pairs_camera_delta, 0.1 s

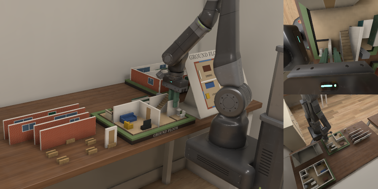R 138 41 1588, -6 94 35, -64 -30 70, 16. Base. Camera 1460, 6 -94 -35

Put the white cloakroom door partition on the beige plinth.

position x=+0 y=-5 z=-2 grip=+6 | base forward=+0 left=+0 turn_left=+0.0
